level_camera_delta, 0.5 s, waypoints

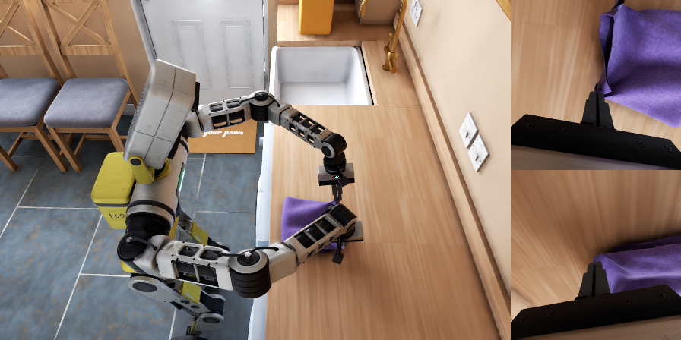R 223 1021 553, 18 96 20, -98 17 5, 2. L 231 1021 722, 16 96 -21, -98 17 5, 2. Base. Camera 1998, -3 77 64, 100 4 0

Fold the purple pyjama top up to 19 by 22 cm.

R517531496500500500498 L517531501500500500499 B500500500
